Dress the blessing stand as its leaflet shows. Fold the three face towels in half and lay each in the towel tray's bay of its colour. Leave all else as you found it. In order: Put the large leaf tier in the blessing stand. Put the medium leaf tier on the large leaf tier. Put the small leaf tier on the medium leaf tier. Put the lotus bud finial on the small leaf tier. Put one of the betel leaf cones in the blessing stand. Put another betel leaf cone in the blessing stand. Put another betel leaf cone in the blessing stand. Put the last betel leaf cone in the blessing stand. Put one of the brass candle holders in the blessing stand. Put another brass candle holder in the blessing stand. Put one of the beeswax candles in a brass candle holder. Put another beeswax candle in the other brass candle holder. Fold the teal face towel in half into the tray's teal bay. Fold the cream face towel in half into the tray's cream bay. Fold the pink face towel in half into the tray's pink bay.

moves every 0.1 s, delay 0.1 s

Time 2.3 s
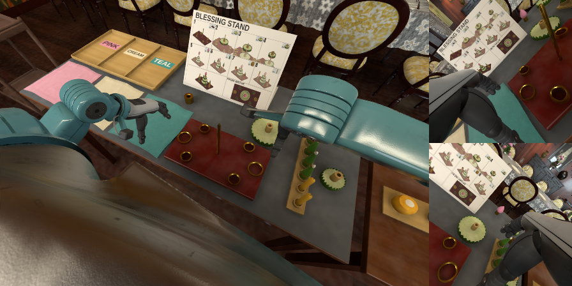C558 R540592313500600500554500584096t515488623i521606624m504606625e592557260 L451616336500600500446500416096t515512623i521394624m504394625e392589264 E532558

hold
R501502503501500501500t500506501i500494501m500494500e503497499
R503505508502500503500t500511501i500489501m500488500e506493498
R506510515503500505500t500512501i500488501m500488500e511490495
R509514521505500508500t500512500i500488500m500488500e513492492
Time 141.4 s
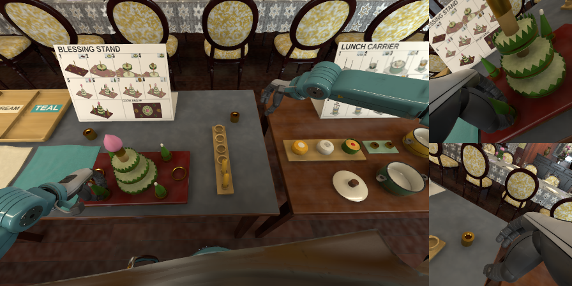C555 R544615371469595500498500600046t515517624i521578625m504577625e608553295 L409638301512599500514498401021t515471625i521436625m504435626e383587207 E492555

L500505500t501489497
L500504500t501488497
L500500500t501486496i500506498
Lt501484495i500508497m500507497
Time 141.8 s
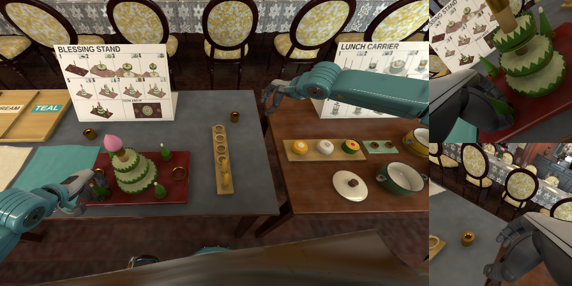C555 R544615371469595500498500600046t515517624i521578625m504577625e608553295 L409639301512599500514499401021t515472625i521436625m504435626e384587207 E492555

hold
hold
Li499507498
hold
Lt501486496m501507498
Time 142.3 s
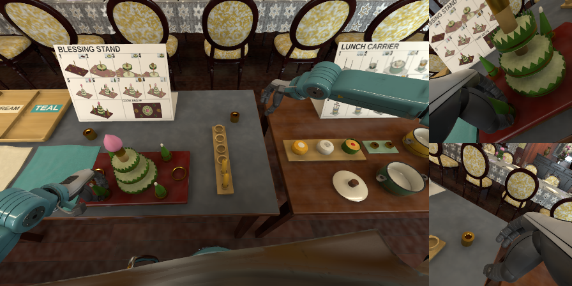C555 R544615371469595500498500600046t515517624i521578625m504577625e608553295 L409639301512599500514498401020t515471624i522437625m504435625e384587207 E492555

Lt501493498i500504499m500503499
Lt500501500i501500500m499500500
Li500499500m500499500
Lt500501500i500498500m500498500
Lt500501500i500498500m500498500
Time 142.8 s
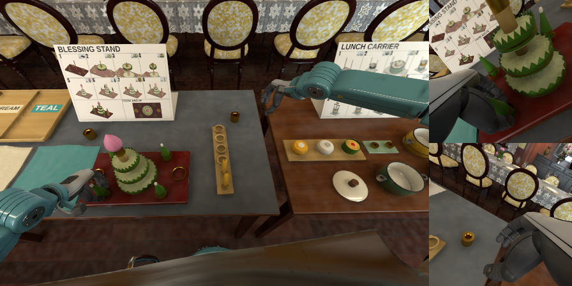C555 R544615371469595500498500600046t515517624i521578625m504577625e609553295 L409639301512599500514498401023t515473625i522435625m503434626e384587207 E492555

Lt500503500i500497500m500497500
Lt500509500i500491501m500491500
Lt500510500i500490501m501490500
Li499492500
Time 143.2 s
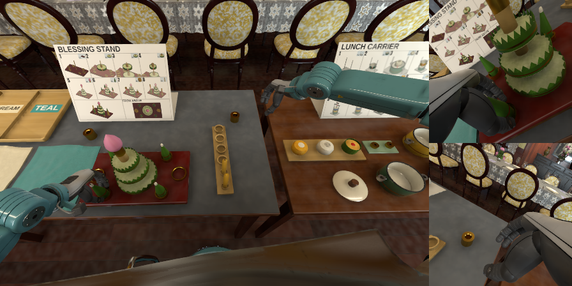C555 R544615371469595500498500600046t515517624i521578625m504577625e609553295 L409639301512599500514498401035t515478625i522429625m503427626e384587207 E492555

hold
Lt500501500
hold
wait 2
L499494500
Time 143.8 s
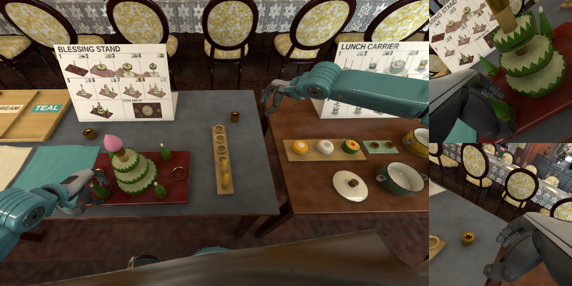C555 R544615371469595500498500600046t515517624i521578625m504577625e609553295 L409639301512599500514498401046t515484624i521423625m504422626e384587207 E492555

L499486500
L499476500
L499470499
L499465500
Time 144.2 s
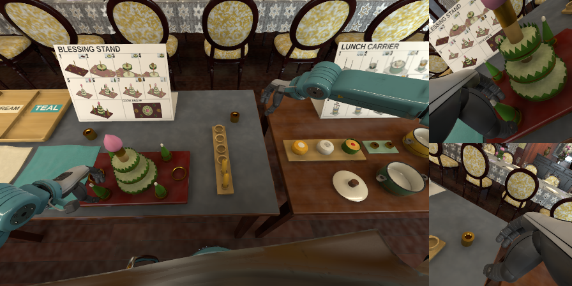C555 R544615371469595500498500600046t515517624i521578625m504577625e608553295 L409631301512599500514498401046t515484625i521423625m504422626e382585207 E492555

L498463501
L495463504
L493467507500499500500
L495479506
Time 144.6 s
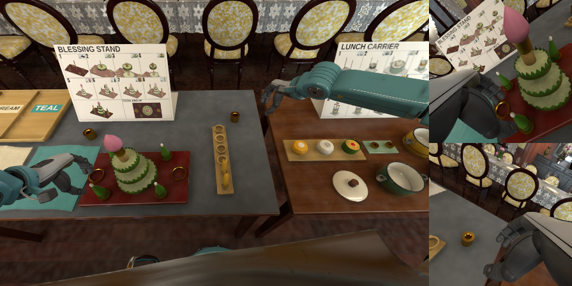C555 R544615371469595500498500600046t515517624i521578625m504577625e608553295 L407616302512599500514499401046t515484625i521423625m504422626e377579210 E492555

hold
hold
hold
R497501502t500494500i500505500m500505500 L496500504500499499500t500505500i500495500m500495499
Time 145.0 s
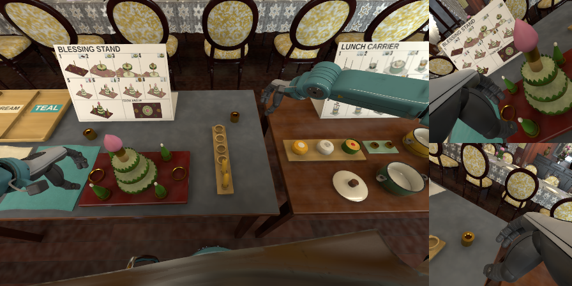C555 R544615371469595500498500600046t515517624i521578625m504577625e608553295 L406613303512599500515499401046t515484625i521423625m504422626e375577212 E492555

R495503504500501499500t500490500i500509500m500509500 L490500510500497499500t500509500i500491500m500491499
R491505506500502499500 L484500517501495498500
R488506508500502498500t500495500 L480501522501493498500i500495500
R486507510500502498500 L477500526501492498500
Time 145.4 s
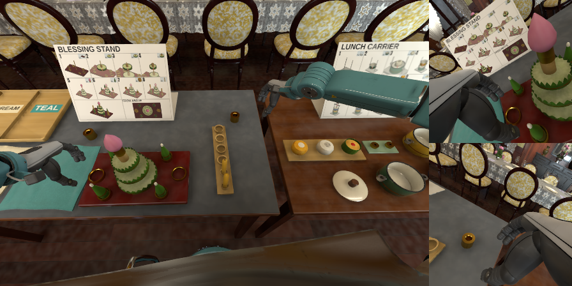C555 R541616373470595500500500600063t515508624i521586625m504585625e606554296 L402613308515599502520499402062t515491625i521415625m504414625e375578215 E492555

R486508511500502498500 L475500527501492498500
R486508511500503498500 L474500528502492498500
R485508510500503498500 L475500528502491498500
R485508510500503498500 L476501528501491498500
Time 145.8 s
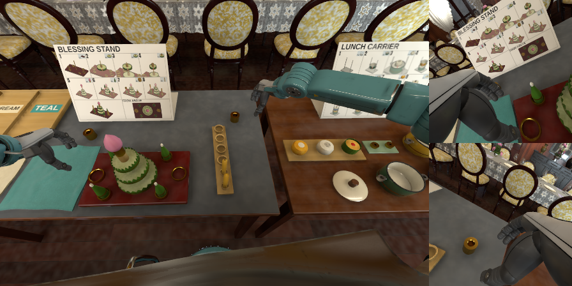C555 R535620377473596501503500600065t515507624i521586625m504586625e599556301 L391613320517598505531499405064t515492625i521414625m504413625e375579223 E492555

R485508511500503498500 L477503529501491499500
R486508511500502498500 L479505531502491499500
R486508511500502498500 L481508531502490499500
R485508511500503498500 L483510531501490499500
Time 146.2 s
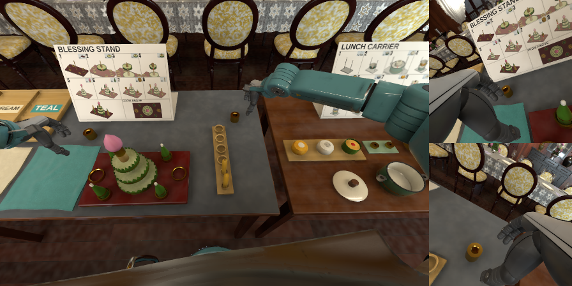C555 R529623382476597501507501600065t515507624i521586625m504586625e591558306 L382614332519598509544499410064t515492625i521414625m504413625e378582233 E492555

R485508510500503498500 L485512532501490499500
R487510509501503498500 L487513533501489500500
R488512509501503498500 L489515533501489500500
R490515507 L490515533501490500500
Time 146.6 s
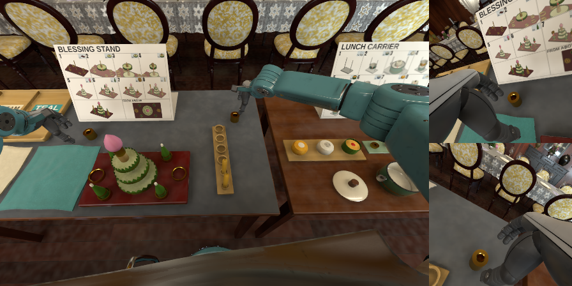C555 R523627386479598502511500599065t515507624i521586625m504586625e581561309 L376619346519597512557499418064t515492625i521414625m504413625e383585246 E492555

R493517505 L490516532502490500500
R496519503 L490518531502489500500
R498519502500500500500 L491522528501489500500
R499520501 L494528520501493500500
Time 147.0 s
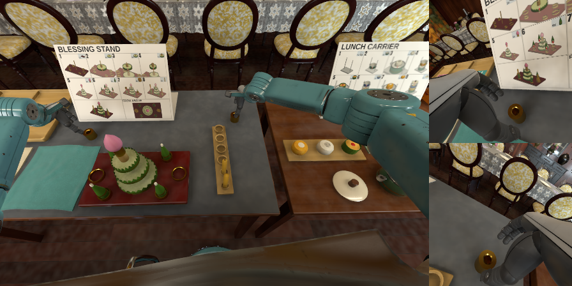C555 R521634388479598503512500599065t515507624i521586625m504586625e574564310 L371627360518597516569499427064t515492625i521414625m504413625e391585260 E492555

R500520500 L497533511
R500517499 L498534504
R500515499 L499530501
R500512500 L500523500
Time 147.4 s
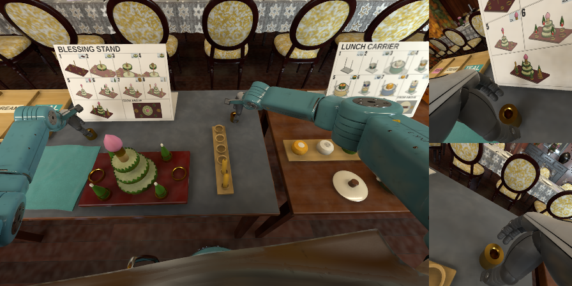C555 R520642388479598502512500599065t515507624i521586625m504586625e570568309 L370640364518597517571499430064t515492625i521414625m504413625e397584268 E492555

R500508501 L500515500
R500504500 L500508500
hold
hold
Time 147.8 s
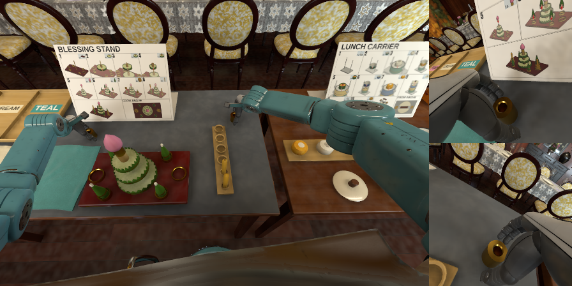C555 R521645388479598502512500599065t515507624i521586625m504586625e568570309 L370645364518597518571500430064t515492625i521414625m504413625e400584270 E492555

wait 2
Rt500506500i500494500m500495500 Lt500495500i500505500m500505500
hold
Rt500506500i500494500m500495500 Lt500495500i500505500m500505500
Rt500505500i500495500m500495500 Lt500496500i500505500m500505500
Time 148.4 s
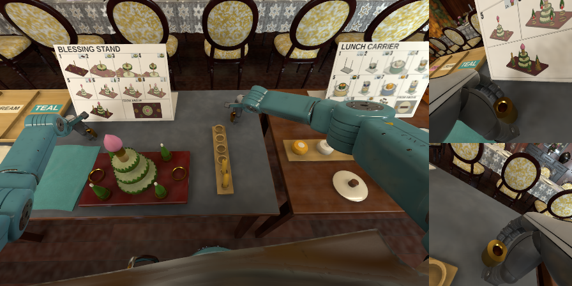C555 R521645388479598502512500599055t515511624i521581625m504582625e568570309 L370645364517597518572500430056t515489625i521418625m504418625e400584270 E492555

Rt500504500i500495500m500495500 Lt500496500i500505500m500505500
Rt500504500i500495500m500495500 Lt500496500i500505500m500505500
Rt500504500i500496500m500495500 Lt500496500i500505500m500504500
Rt500504500i500496500m500496500 Lt500496500i500505500m500504500
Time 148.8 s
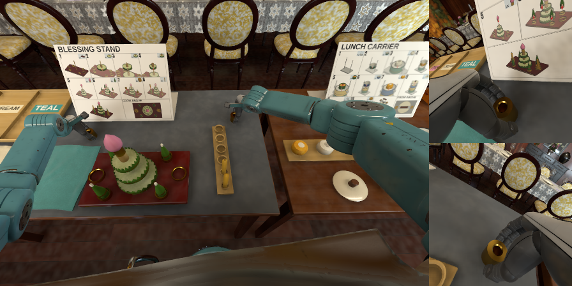C555 R521645388479598502512500599044t515516624i521576625m504576625e568570309 L370645364517597518572500430046t515484625i521424625m504423625e400584270 E492555

Rt500504500i500501500m500496500 Lt500496500i500505500m500504500
Rt500504500m500496500 Lt500496500i500499500m500504500
Rt500504500m500496500 Lt500495500i500498500m500504500
Rt500504500m500501500 Lt500495500m500504500
